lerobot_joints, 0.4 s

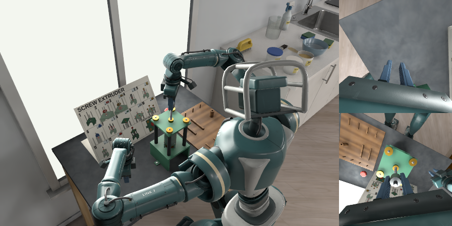R joints 118 1 -82 80 116 -103 -134, 379 69 332, 1 -1 -100, -60 80 -1, 27. L joints 115 79 -123 124 -92 80 101, 352 340 85, 1 0 -100, 84 -54 1, 22. Torso joints 356. Base. Camera -268 654 1090, 55 -49 -68, -65 -76 2
{"right_j1.pos": 117.6, "right_j2.pos": 1.5, "right_j3.pos": -82.1, "right_j4.pos": 79.6, "right_j5.pos": 115.7, "right_j6.pos": -102.6, "right_j7.pos": -133.7, "right_grip.pos": 25, "left_j1.pos": 114.9, "left_j2.pos": 79.4, "left_j3.pos": -122.9, "left_j4.pos": 124.3, "left_j5.pos": -91.5, "left_j6.pos": 79.9, "left_j7.pos": 100.9, "left_grip.pos": 20, "t1.pos": 356.0, "forward.pos": 0.0, "left.pos": 0.0, "turn_left.pos": 0.0}

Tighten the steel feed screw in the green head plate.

{"right_j1.pos": 123.7, "right_j2.pos": 1.8, "right_j3.pos": -90.0, "right_j4.pos": 79.6, "right_j5.pos": 122.3, "right_j6.pos": -97.2, "right_j7.pos": -88.8, "right_grip.pos": 0, "left_j1.pos": 114.8, "left_j2.pos": 79.3, "left_j3.pos": -123.0, "left_j4.pos": 124.3, "left_j5.pos": -91.6, "left_j6.pos": 79.8, "left_j7.pos": 100.9, "left_grip.pos": 20, "t1.pos": 356.7, "forward.pos": 0.0, "left.pos": 0.2, "turn_left.pos": 0.0}
